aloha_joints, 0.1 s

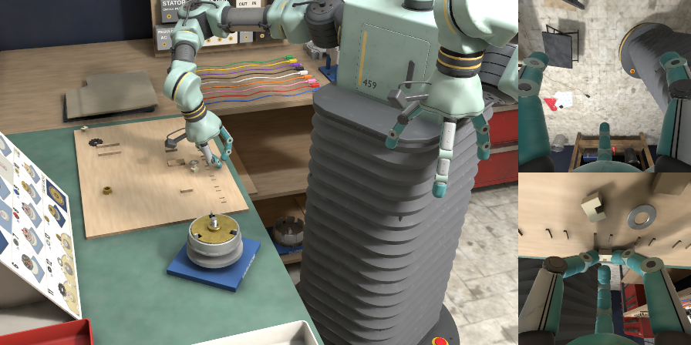R joints 61 76 -81 120 -118 103 -27, 278 -357 807, -34 15 -93, -76 -62 18, 14, tips 0 -16 146, 14 10 147, -11 6 144. L joints 128 53 -99 110 -106 127 -76, 401 272 1133, 0 0 -100, 0 -100 0, 142, tips 0 82 147, 71 -41 147, -71 -41 147. Torso joints 328. Base. Camera 1159 589 1601, -62 -57 -54, -68 73 2
[2.234, 0.919, -1.728, 1.928, -1.857, 2.225, -1.332, 1.00, 0.000, 0.082, 0.147, 0.071, -0.041, 0.147, -0.071, -0.041, 0.147, 1.057, 1.322, -1.406, 2.096, -2.060, 1.802, -0.474, 0.10, 0.000, -0.016, 0.146, 0.014, 0.010, 0.147, -0.011, 0.006, 0.144, 0.328, 0.000, 0.000, 0.000]

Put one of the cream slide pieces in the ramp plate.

[2.234, 0.920, -1.728, 1.928, -1.857, 2.225, -1.332, 1.00, 0.000, 0.082, 0.147, 0.071, -0.041, 0.147, -0.071, -0.041, 0.147, 1.065, 1.326, -1.403, 2.103, -2.058, 1.813, -0.475, 0.00, 0.000, -0.013, 0.145, 0.011, 0.006, 0.145, -0.011, 0.006, 0.144, 0.328, 0.000, 0.000, 0.000]
